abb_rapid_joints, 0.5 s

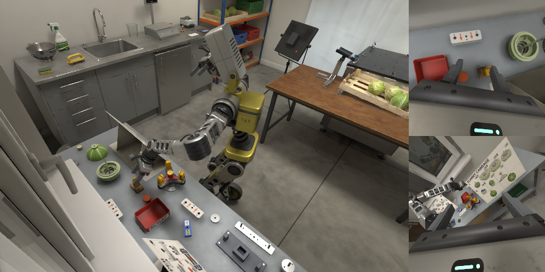R joints 80 37 -21 140 -84 88 67, 285 -50 484, 38 78 -50, 67 -60 -43, 110. L joints 22 109 -50 123 -131 50 89, 354 518 165, 42 38 -82, 67 -74 0, 62. Torso joints 393. Base. Camera -191 1048 1041, 26 -71 -65, -93 -38 4
T_ROB_R: MoveAbsJ [79.7,36.5,-21.2,139.6,-83.6,88.4,66.9], vmax, fine, tool0;
T_ROB_R: g_MoveTo 110.0;
T_ROB_L: MoveAbsJ [22.3,108.9,-50.2,123.3,-131.0,49.8,88.9], vmax, fine, tool0;
T_ROB_L: g_MoveTo 61.7;
Set_torso [392.8];
Set_base [0.0,0.0,0.0];

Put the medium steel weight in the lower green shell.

T_ROB_R: MoveAbsJ [79.7,36.5,-21.2,139.7,-83.6,88.4,67.0], vmax, fine, tool0;
T_ROB_L: MoveAbsJ [22.2,108.0,-51.8,123.7,-133.8,51.5,93.7], vmax, fine, tool0;
Set_base [-0.2,0.0,0.0];
